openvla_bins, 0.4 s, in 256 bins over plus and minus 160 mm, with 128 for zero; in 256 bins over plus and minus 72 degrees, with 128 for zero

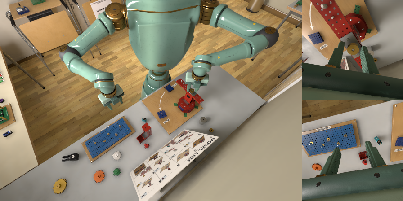R -188 22 774, 2 49 87, 80 -53 28, 53. L 236 -64 834, 1 50 87, 99 11 -8, 35. Base. Camera 913, -1 -49 -87

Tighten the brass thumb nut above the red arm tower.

128 128 128 128 128 128 123 128 128 128 128 127 125 0 128 128 128
